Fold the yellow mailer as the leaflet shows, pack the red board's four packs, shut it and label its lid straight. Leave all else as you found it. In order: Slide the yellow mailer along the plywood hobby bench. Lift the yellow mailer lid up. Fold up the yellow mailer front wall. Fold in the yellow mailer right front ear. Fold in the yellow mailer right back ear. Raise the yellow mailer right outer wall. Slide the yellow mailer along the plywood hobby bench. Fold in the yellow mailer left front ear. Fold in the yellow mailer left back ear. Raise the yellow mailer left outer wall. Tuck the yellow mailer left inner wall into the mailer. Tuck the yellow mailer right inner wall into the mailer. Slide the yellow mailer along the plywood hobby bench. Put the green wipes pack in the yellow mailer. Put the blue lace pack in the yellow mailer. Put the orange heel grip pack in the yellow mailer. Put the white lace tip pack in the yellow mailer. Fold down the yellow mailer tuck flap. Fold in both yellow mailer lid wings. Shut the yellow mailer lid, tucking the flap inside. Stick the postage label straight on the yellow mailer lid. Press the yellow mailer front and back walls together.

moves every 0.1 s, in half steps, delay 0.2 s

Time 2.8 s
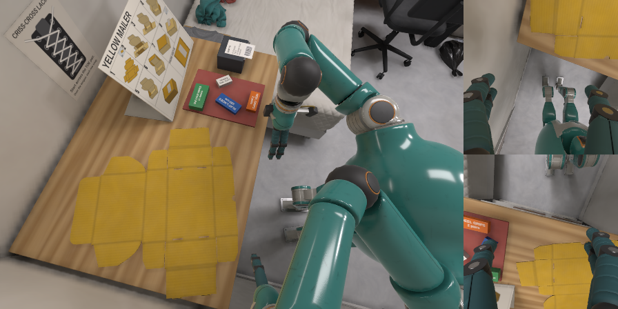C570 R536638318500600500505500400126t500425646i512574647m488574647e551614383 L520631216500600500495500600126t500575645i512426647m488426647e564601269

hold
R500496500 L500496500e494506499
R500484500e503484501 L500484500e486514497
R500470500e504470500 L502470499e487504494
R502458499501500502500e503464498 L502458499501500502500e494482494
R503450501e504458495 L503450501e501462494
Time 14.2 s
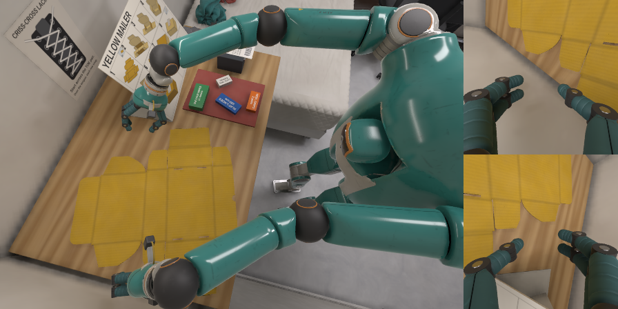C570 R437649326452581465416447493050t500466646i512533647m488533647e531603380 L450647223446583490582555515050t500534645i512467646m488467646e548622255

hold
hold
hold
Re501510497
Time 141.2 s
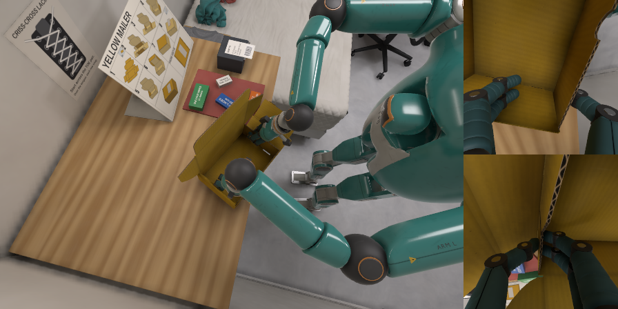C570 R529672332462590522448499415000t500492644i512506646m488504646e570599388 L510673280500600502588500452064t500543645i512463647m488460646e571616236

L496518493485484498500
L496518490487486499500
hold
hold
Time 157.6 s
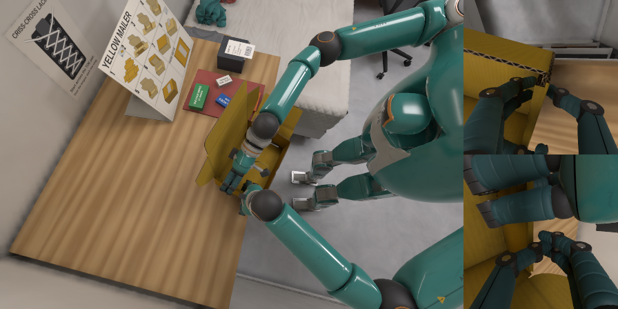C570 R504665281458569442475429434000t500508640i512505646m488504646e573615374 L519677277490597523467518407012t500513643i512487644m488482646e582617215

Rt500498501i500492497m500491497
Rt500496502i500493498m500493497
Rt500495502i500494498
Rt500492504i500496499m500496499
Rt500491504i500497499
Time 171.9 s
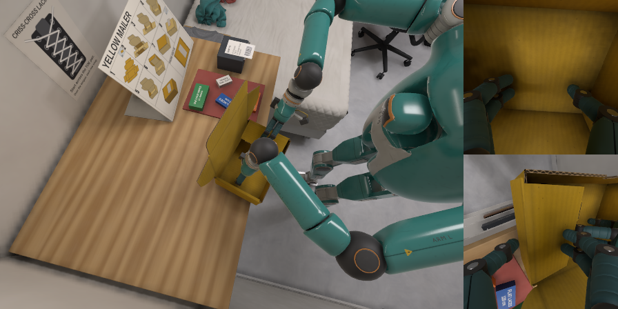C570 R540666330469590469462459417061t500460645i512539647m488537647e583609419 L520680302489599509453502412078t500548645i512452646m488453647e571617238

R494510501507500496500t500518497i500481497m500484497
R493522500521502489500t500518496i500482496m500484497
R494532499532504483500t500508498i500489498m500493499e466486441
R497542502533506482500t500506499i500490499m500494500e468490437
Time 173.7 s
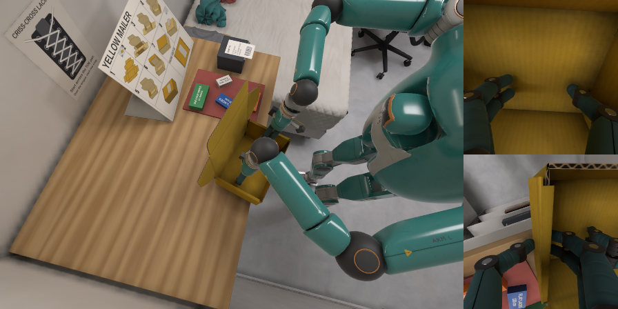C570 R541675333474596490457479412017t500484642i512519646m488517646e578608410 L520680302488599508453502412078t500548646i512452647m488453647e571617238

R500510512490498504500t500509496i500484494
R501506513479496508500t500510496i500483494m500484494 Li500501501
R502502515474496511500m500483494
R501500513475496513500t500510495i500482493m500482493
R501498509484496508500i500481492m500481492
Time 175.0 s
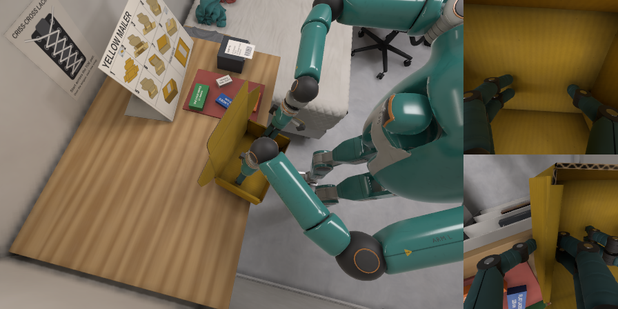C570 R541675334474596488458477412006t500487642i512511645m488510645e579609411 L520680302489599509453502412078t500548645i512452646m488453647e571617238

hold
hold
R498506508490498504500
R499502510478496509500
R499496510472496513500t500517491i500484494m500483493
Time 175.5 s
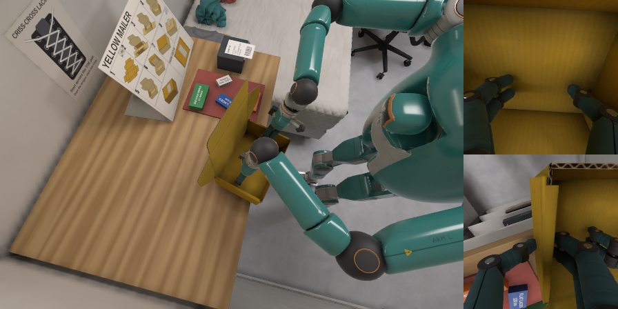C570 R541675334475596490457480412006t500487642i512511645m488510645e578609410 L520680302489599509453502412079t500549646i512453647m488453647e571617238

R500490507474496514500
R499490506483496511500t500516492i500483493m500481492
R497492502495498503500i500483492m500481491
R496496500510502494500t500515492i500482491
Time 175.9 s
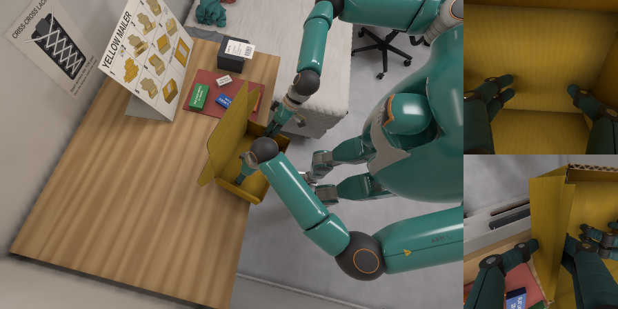C570 R542675334467591473462461416004t500489642i512510646m488510646e584612420 L520680302489599509453502412079t500548646i512453647m488453647e571617238

R494504499521504489500m500481490e470478460
R494508499526506486500 Lt500498500i500502501
R494512499526506486500
R496514500517504489500
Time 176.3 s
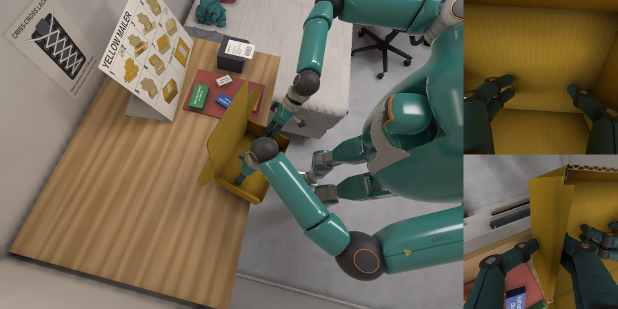C570 R541675334470593478461467414003t500489642i512510646m488510646e582610417 L520680302489599509453502412079t500548646i512453647m488453647e571617238

R497512502 L501538497499502498500
Ri500485493m500483492 Lt500498501
hold
L502530499t500495501i500505501m500503500
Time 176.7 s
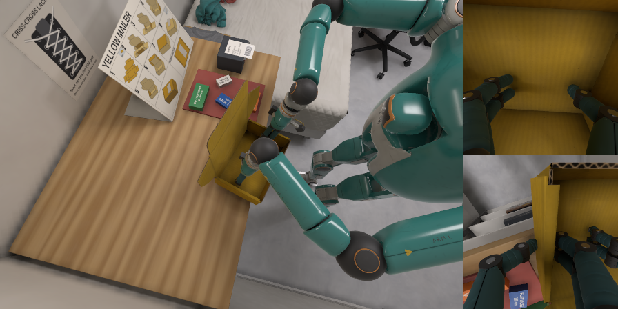C570 R541675334475597491457481412003t500489642i512509645m488509645e578608410 L520680302489599509453503412079t500548645i512452646m488453647e571617238

L500494500t500490500i500507500m500506499
L499452503501500497500t500481499i500514500m500513499e490470492
L493416507t500471494i500522497m500521497
L495412508503500498500t500475494i500522497m500521497
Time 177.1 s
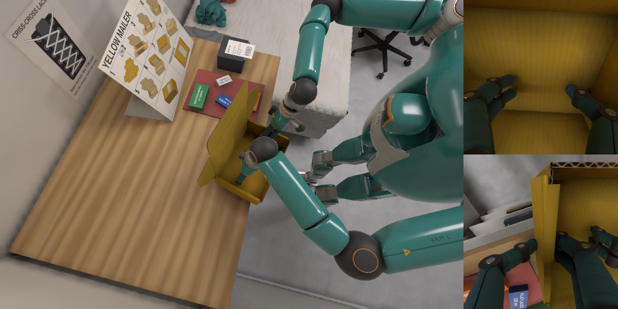C570 R541675334476597491457481412003t500489642i512509645m488509645e578608410 L520679302490599508453503412068t500542645i512457646m488457647e571617238

R499510503 L501426513508500495500t500502502i500501501m500501501
L503438520512502493500t500503504i500501502m500502502
L507460533520504487500t500502504i500502502m500502502
L513480546527504483500t500493501i500508500m500508500
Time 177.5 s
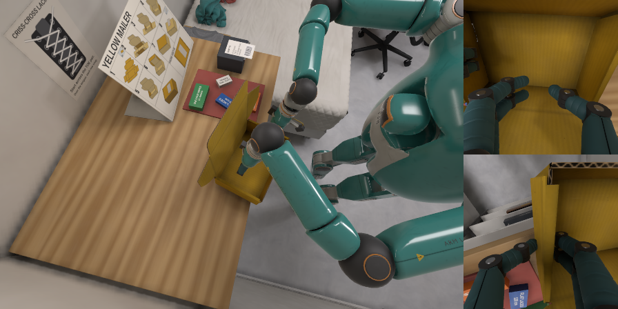C570 R541675334476597491457481412003t500489642i512509645m488509645e578608410 L519660305492599513453508412034t500523643i512473646m488473646e569608237

L516498552531504481500t500496500i500510500
R500510500 L516502552532504483500t500495500i500508500m500508500
L517504553532504483500t500495500i500505500m500505500
L517504553532506483500i500505500m500504500
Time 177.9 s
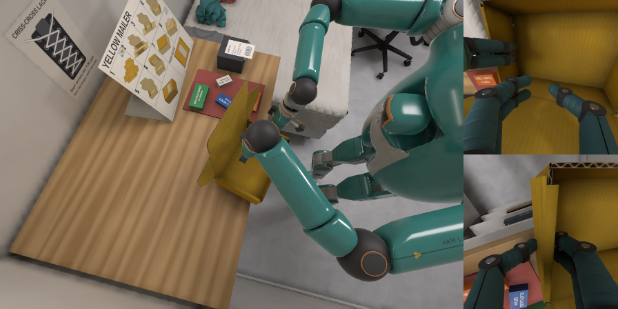C570 R541675334476597491457481412003t500489642i512509645m488509645e578608410 L522655315504594533452531418023t500520645i512481647m488479646e568609239

R501508502 L516506552532506483500t500495500i500505500m500505500
L516506552532504483500t500495500i500505500
L518510555530504484500t500495500i500505500m500505500
L521514560526504486500t500495500i500505500m500505500
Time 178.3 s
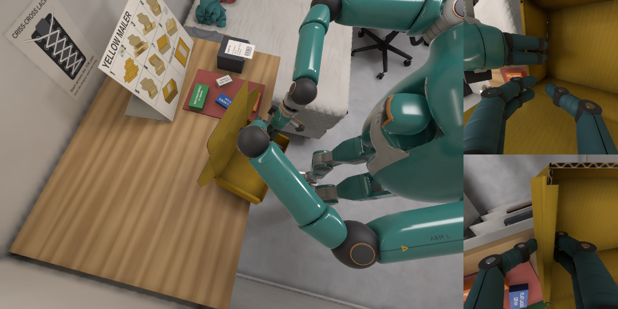C570 R541675334476597491457481412003t500489642i512509645m488509645e578608410 L526654327517583554455555430011t500514645i512487647m488485647e569616243

R501506502 L524526558518502491500t500495500i500505500m500505500
L525534551510500496500t500495500i500505500m500505500
L521536537i500505500m500505500
L512534523t500499500i500501500m500503500e504510514
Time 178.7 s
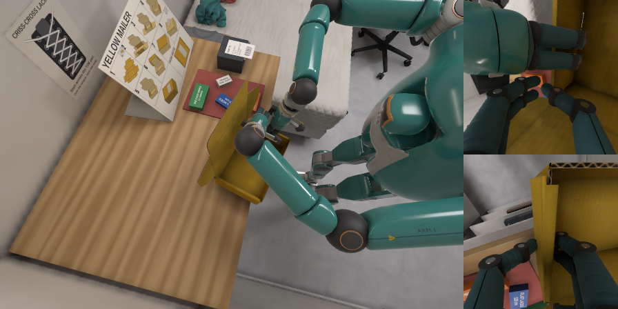C570 R541675334476597491457481412003t500489642i512509645m488509646e578608410 L532658340525571566459570441000t500508645i512492647m488490647e571623250

R499504503 L503536508t500492496i500506497m500506497
Rt500513494i500487494m500484492 L497534495t500484492i500513494m500512494
R499504498t500509497i500490496m500487494 L496536490t500480487i500520489m500518490
R498504497t500505498i500493497m500491496 L497536492t500484489i500520489m500519490
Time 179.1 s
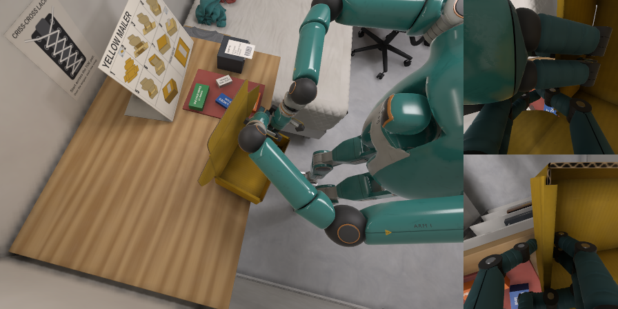C570 R541675335476597491457481412003t500489642i512509645m488509646e578607410 L533663344525570567459570442000t500500643i512495647m488494646e572626252

Rt500502499i500498499m500497499 L501534494t500488492
R498504497t500500499i500501500m500501500 L501534494t500491494
Rt500499500i500502500m500502500 L501532494t500492495i500518491
Rt500498500i500503500m500503500 Lt500494495i500517491m500516492
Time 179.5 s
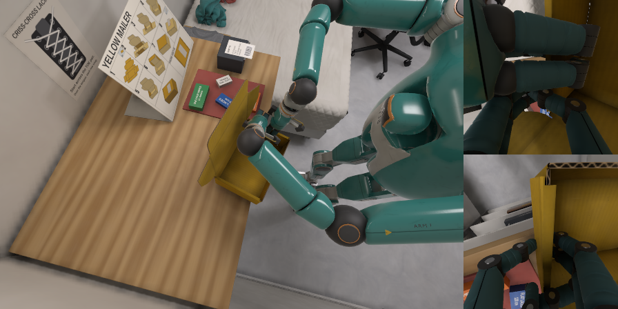C570 R541675334476597491456481412005t500487642i512510646m488510646e578608410 L533665343524570567458570442000t500490637i512497645m488496645e573627253

Rt500498500i500503500m500503500 Lt500514508i500502501m500502501
Lt500516509i500500501
Lt500518509i500499501m500500501
L502536496t500519510i500498502m500500501
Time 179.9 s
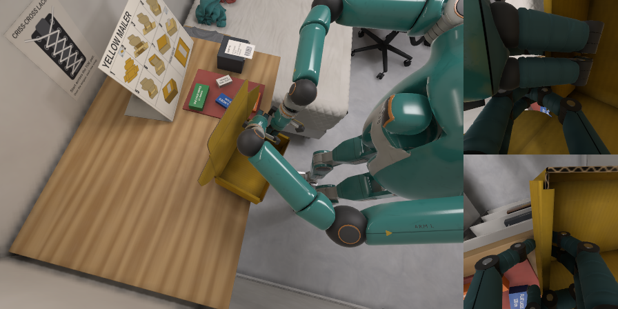C570 R541676334476597491457481412011t500484642i512513646m488513646e578608410 L532665343524570567458570442000t500486636i512498645m488496645e573627252

Lt500519509
Li500498501
R498500501
hold
Li500497502
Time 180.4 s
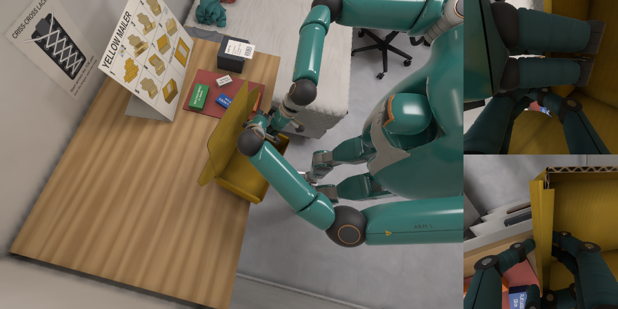C570 R541676334476597491457481412012t500484642i512513646m488513646e578608410 L532665343524570567458570442000t500487636i512499645m488495647e572627252

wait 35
L502538496
Rt500497504i500502501m500502501
Rt500498504 L502518499
Rt500500502i500498500m500498500 L501496497
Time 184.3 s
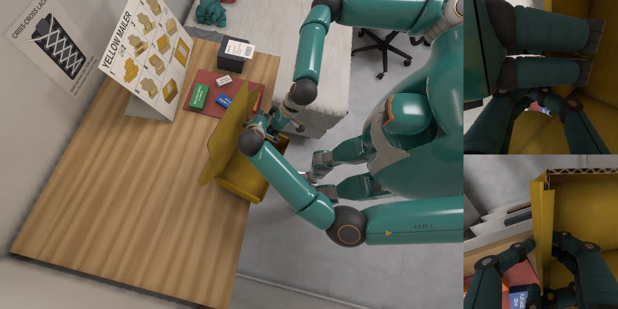C570 R541676334476597491457481412012t500484642i512513646m488513646e578608410 L532665343524570567458570442000t500487636i512499645m488495647e573627252

Rt500504500i500497500m500497500 L498472489
R500496500t500503499i500498499m500498499 L492448476
Rt500511496i500493497m500492497 L487434454
R502502499t500519491i500486494m500485494 L486438433499500498500t500512507
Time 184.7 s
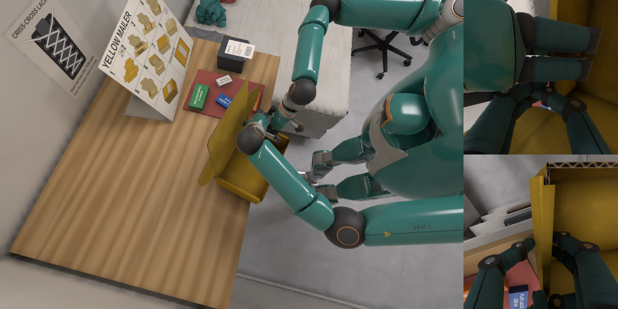C570 R541676334476597491457481412012t500484645i512512646m488512646e578608410 L532660341525571566459570441000t500492638i512502644m488498646e572626251

R497504502500496500500t500524487i500481491m500481491 L490460416493496504500t500514507i500492502m500496500
R493504504500494500500t500522488i500483492 L496482406486492508500t500512507i500493503m500497501e513478419
R493504504500494500500m500483492 L500492401483490511500t500520507i500484503m500488501
R492502503500494500500t500521489 L501488403484490512500t500515508i500492503m500496501
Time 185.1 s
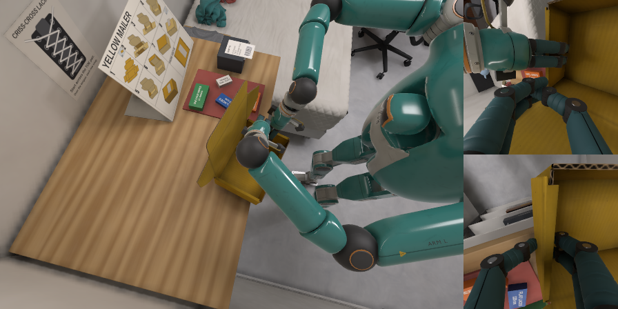C570 R540675334476597491458481411004t500488644i512509645m488509645e578607410 L529649326521574564458566438000t500492638i512502644m488498646e571620241

R492502503500492500500i500483492 L501486407484490512500t500522508i500483503m500488501
R492504503499492498500 L501488407481490512500t500516509i500490504m500494502
R493506504499494498500 L500486406481490512500t500524509i500482504m500486502
R493504504500494500500 L498486402484488512500t500518509i500488505m500493503
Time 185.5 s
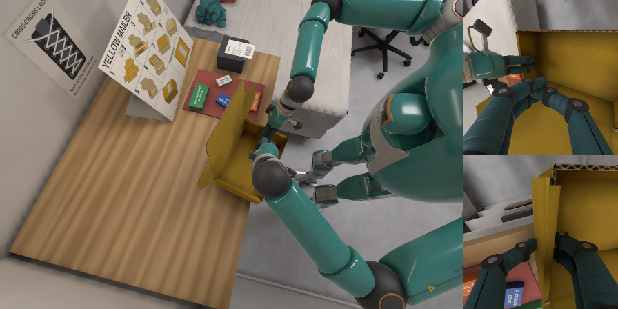C570 R539675335476596489463481409004t500489644i512510645m488509645e578607411 L529646304508583556458554427000t500493636i512502642m488497644e576615223

R492502503500492500500 L499488400484488512500t500525509i500481505m500485503
R491502501500492500500 L499488400481490512500t500518510i500486506m500493503
R491502501500494500500 L499488404481490512500t500525509i500477506m500485502e540464447
R492502503500494500500 L498488407484490512500t500518509i500483507m500496501
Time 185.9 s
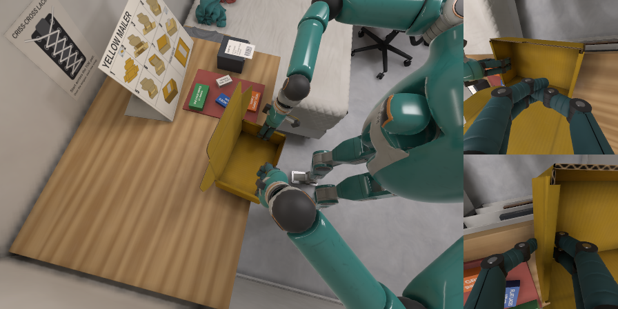C570 R537675336477597488468481407004t500489644i512510645m488509645e578607411 L528642282495589545460539417000t500496636i512503640m488492645e584610209

R492502503500492500500 L499490404484490512500t500523507i500477506m500491500
R490502504500492500500 L499490404482488513500t500508503i500492502m500499500
R490502504500494500500 L499490404482488513500t500512501i500488500m500491500
R492502503500494500500 L500490410483490511500t500516500i500484500m500485500
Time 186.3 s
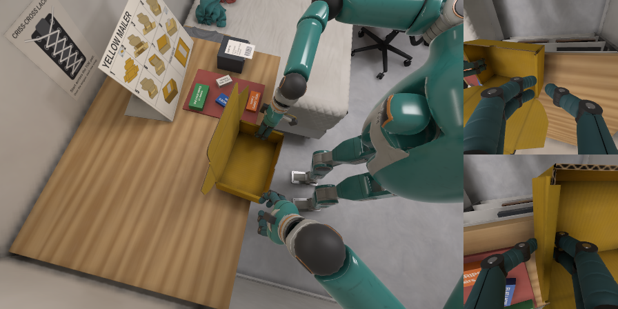C570 R535675336477597487473481406004t500489644i512510645m488509645e578606411 L528639260483593532464524410017t500517645i512484646m488482647e594602197

R496502500 L501496445490494506500m500486500
L500500481
hold
hold
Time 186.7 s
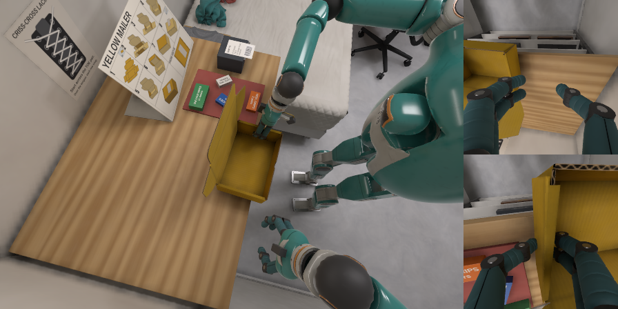C570 R534675336478597486476481405004t500489644i512510645m488509645e578606411 L528638245474594522468513406047t500533646i512469647m488469647e603597190

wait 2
R502502499
R504504500
hold
R504504500
hold
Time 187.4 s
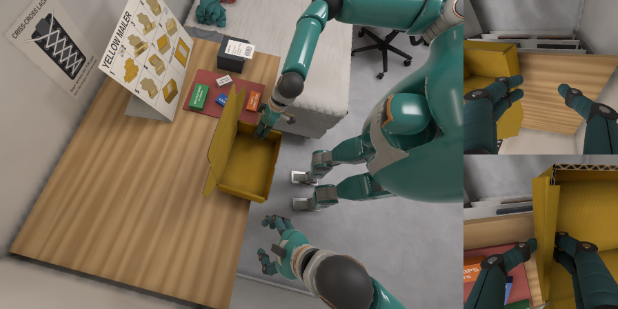C570 R534675336478596486476481405004t500489644i512510645m488509645e578606411 L528638245474594522469513406050t500534645i512467647m488467647e603597190

hold
B501500500
B510498500
B524496500
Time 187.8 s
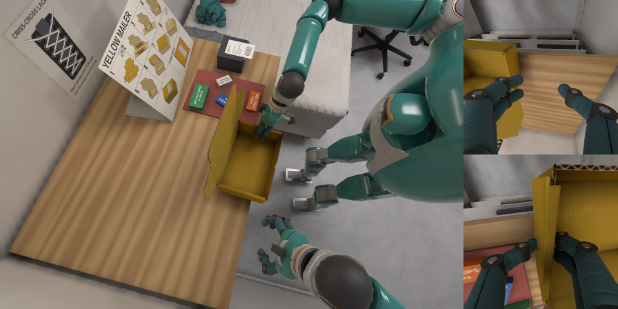C570 R534675336478596486476481405004t500489644i512510645m488509645e578606411 L528638245474594522469513406050t500534645i512467647m488467647e603597190

B538494500
R489506502 B545492499
B543492499
B531495500
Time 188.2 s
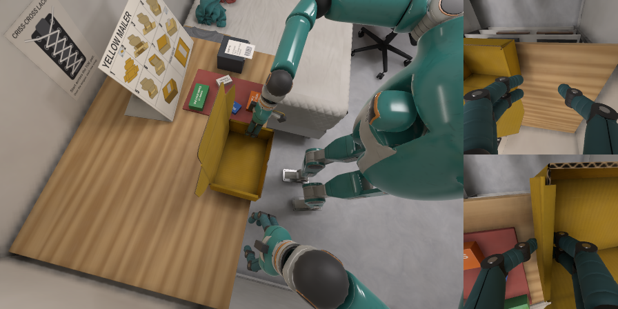C570 R523675339478596486476481405004t500489644i512509645m488509645e569607413 L516637248474594522469513406050t500534645i512467647m488467647e594597192

B514498500
hold
Rt500520490m500482491
hold
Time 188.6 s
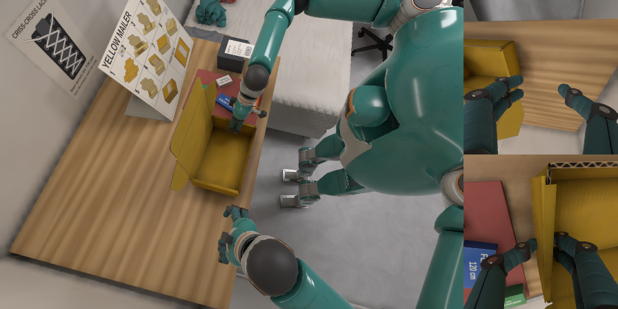C570 R510675342478597486476481405003t500489643i512509645m488510645e555606417 L504638251475594522468513406050t500534645i512467647m488467647e580597195

hold
hold
hold
hold
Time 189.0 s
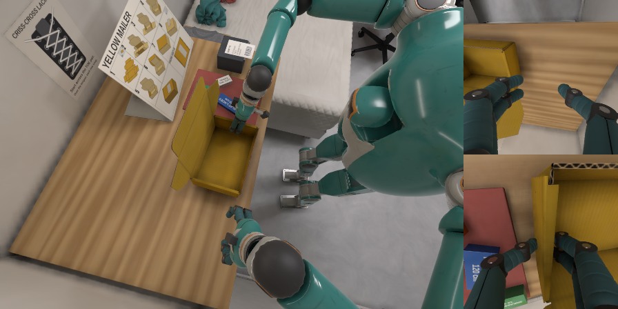C570 R512675341478597486476481405003t500489644i512509645m488509645e556606416 L505638250474594522468513406050t500534645i512467647m488467647e580597195

R500496500 L500496500
R498494501e493504504 L498494501e498502497
Re486512508 Le494506494
Re481522512 L500500500500500500500e493514493
R499494498e480524513 L500494500e493514493
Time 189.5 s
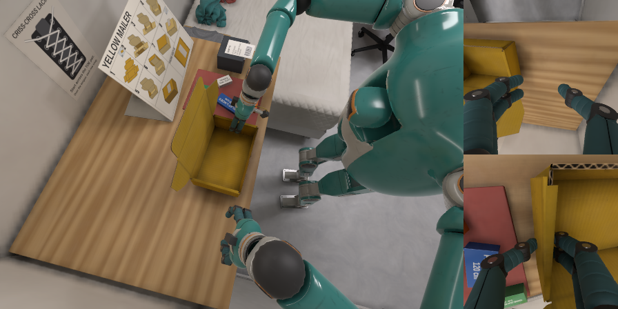C570 R512675342478597486476481405004t500489644i512509645m488509645e555606417 L505637250475594522468513406050t500534645i512467647m488467647e580596195

R499496498e479526511 Le491518494
Re480524510 L500498500e491520496
R500498500e485522507 Le492518498
R500500500e489518505 L500500500e493514500
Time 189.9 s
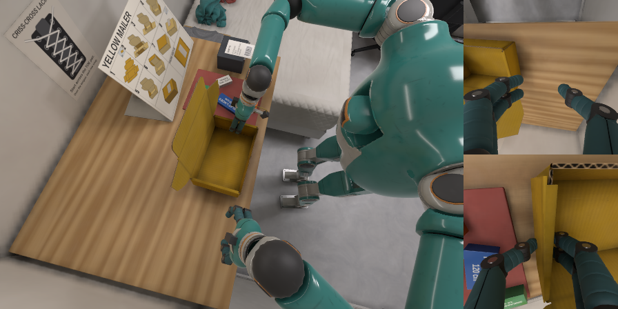C570 R512675341478597486476481405004t500489644i512509645m488509645e551612419 L505638250474594522469513406050t500534645i512467647m488467647e578600194

R500502500e494512501 L500502500e496510500
hold
hold
L500504500
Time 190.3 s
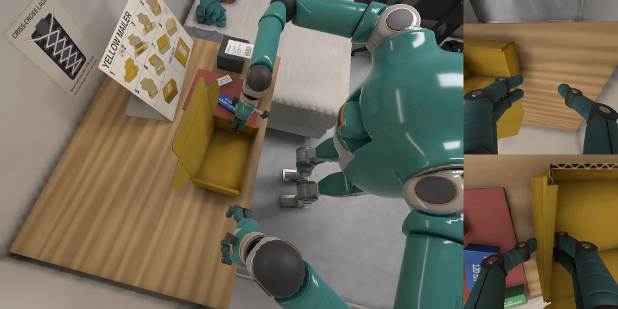C570 R512675341478597486476481405004t500489644i512509645m488509645e548616420 L505637250474594522468513406050t500534645i512467647m488467647e577604193

R500502500
hold
Rt500513494i500488495m500488495
Rt500503499i500497499m500497499
Rt500499500i500501500m500501500
Rt500498500i500502500m500502500
Rt500497500i500503500m500503500
Rt500495500i500506500m500507500
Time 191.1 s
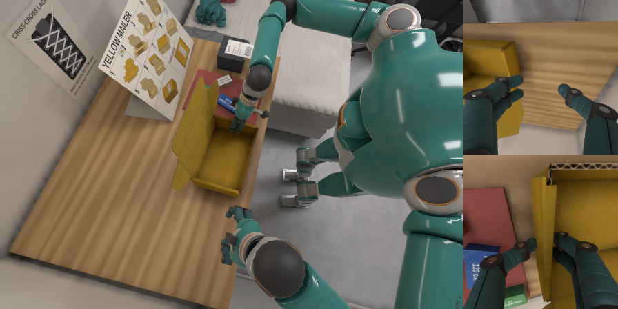C570 R512675341478597486476481405006t500487644i512510645m488510646e549616420 L505638250474594522468513406050t500534645i512467647m488467647e577604193

Rt500487500i500512500m500513500
Rt500490501i500511501
Rt500494501m500507501
Ri500504501
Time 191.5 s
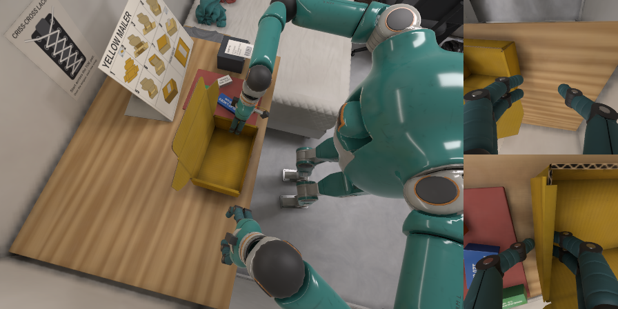C570 R512675341478597486476481405020t500480644i512517646m488517646e549616420 L505638250474594522468513406050t500534645i512467647m488467647e577604193

R500486500
R500444500m500501500
R500406504t500497500i500504500m500503500
R504394514502502496500
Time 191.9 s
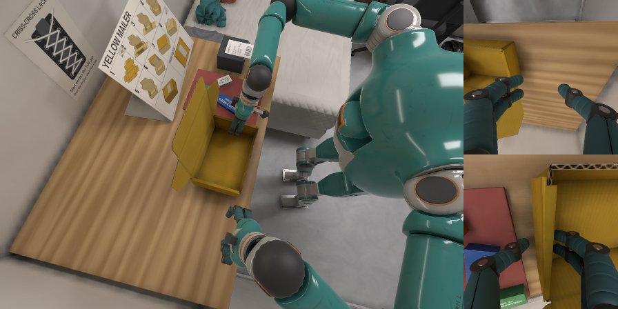C570 R512674342478597486476481405033t500474645i512524647m488525647e549616421 L505638250474594522468513406050t500534645i512467647m488467647e577604193

R509408530504508491500t500497500
R514446560508514486500i500501500
R520482584509520480500t500497500i500502500m500503500
R522500592508522479500t500498500e533484550
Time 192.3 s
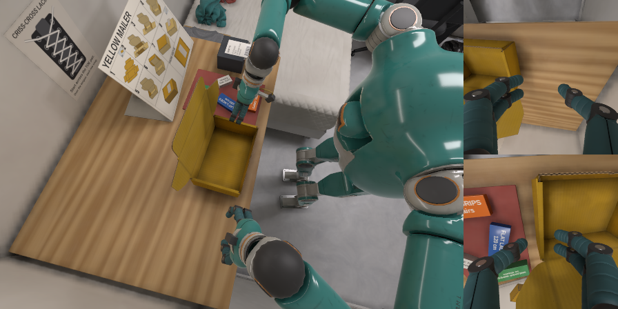C570 R513653345480597488473482405039t500472645i512528647m488527647e549605422 L505638250474594522468513406050t500534645i512467647m488467647e577604193

R517504588507524481500t500497500i500503500m500504500
R505506572508526486500m500502500
R492506555504530488500t500497500i500504500m500503500
R483508544504532491500i500503500
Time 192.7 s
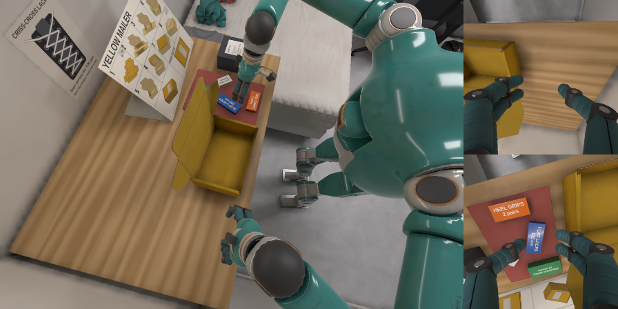C570 R517651364493600496456493411044t500469645i512530647m488530647e556601433 L505638250474594522468513406050t500534645i512467647m488467647e577604193

R478508537504532495500t500496500i500504500m500504500
R476510529501530497500
R472510527500532500500t500496500i500504500m500504500
R470510524502532499500t500497500m500503500
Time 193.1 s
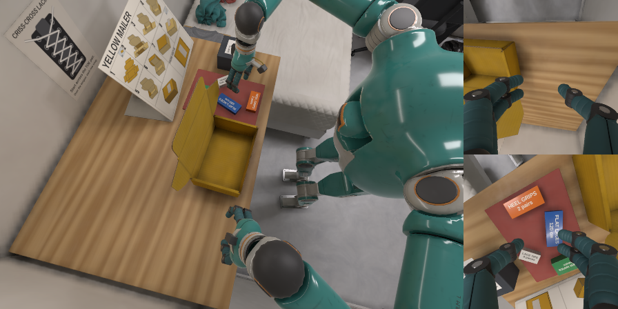C570 R515653375499600500436499423050t500466645i512533647m488533647e558601436 L505638250474594522468513406050t500534645i512467647m488467647e577604193

R469508522502532499500t500496500i500504500m500504500
R466508521500532500500
R466508521500532500500t500496500i500504500m500504500
R467508518501532502500
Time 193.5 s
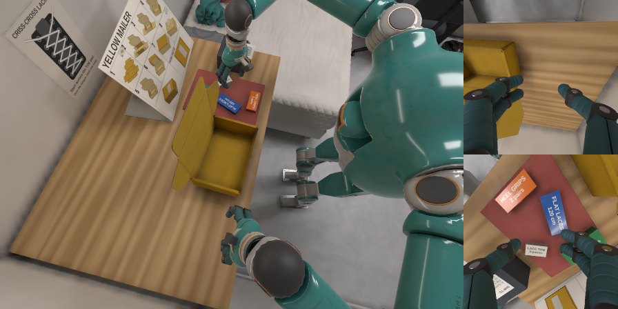C570 R508655380500600500419500441058t500462645i512537647m488537647e558602436 L505638250474594522468513406050t500534645i512467647m488467647e577604193

R466508517501530502500
R462508512500530500500
R461508506500532500500t500497500i500503500m500504500e486498481
R461510501501532502500
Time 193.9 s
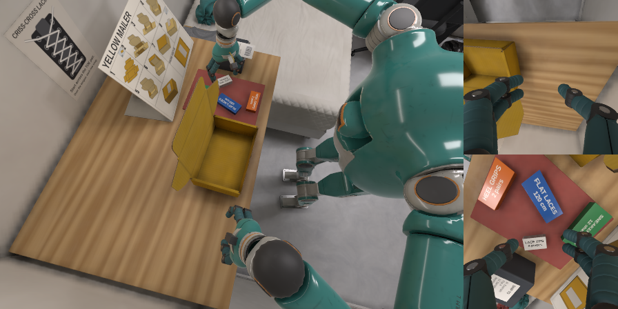C570 R501656385500600500407500462065t500458645i512540647m488540647e557603434 L505638250474594522468513406050t500534645i512467647m488467647e577604193

R459510495501532502500
R458512489500532500500m500501500
R455512481500532500500
R454514475501532502500
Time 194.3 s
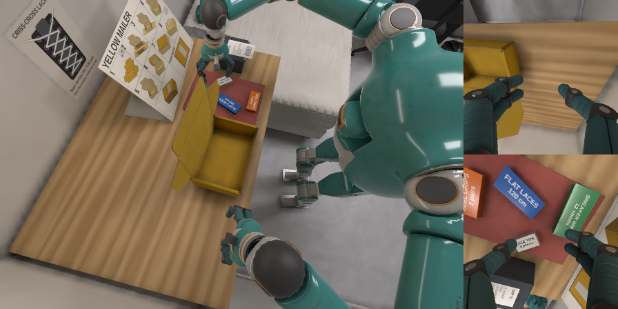C570 R492659385500600500401500486070t500456645i512543647m488543647e552604428 L505638250474594522468513406050t500534645i512467647m488467647e577604193

R451514471501532502500
R451514471499532503500
R457512477499526503500
R475508487500514500500
